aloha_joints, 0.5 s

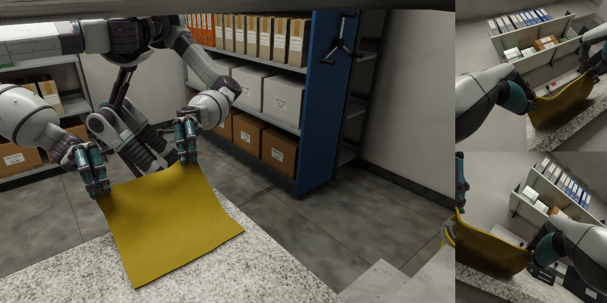R joints 115 137 -127 124 -66 -57 143, 287 -803 957, 63 -64 -45, 31 -32 90, 0, tips 21 45 154, 31 64 155, 4 66 156. L joints 79 -18 -90 84 -43 -29 89, 441 -652 958, 31 -83 -47, -17 44 -88, 0, tips 22 -46 155, 32 -63 155, 6 -66 156. Torso joints 408. Camera 669 -1274 1339, -17 86 -48, 98 18 -3
[1.387, -0.314, -1.567, 1.470, -0.751, -0.511, 1.559, 0.00, 0.022, -0.046, 0.155, 0.032, -0.063, 0.155, 0.006, -0.066, 0.156, 2.005, 2.392, -2.211, 2.156, -1.161, -1.000, 2.503, 0.00, 0.021, 0.045, 0.154, 0.031, 0.064, 0.155, 0.004, 0.066, 0.156, 0.408]

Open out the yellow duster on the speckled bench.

[1.552, -0.278, -1.544, 1.604, -0.521, -0.603, 1.476, 0.00, 0.026, -0.082, 0.140, 0.028, -0.040, 0.145, 0.006, -0.052, 0.149, 1.805, 2.451, -1.957, 2.308, -0.928, -0.929, 2.422, 0.00, 0.025, 0.078, 0.140, 0.028, 0.040, 0.145, 0.006, 0.053, 0.149, 0.408]
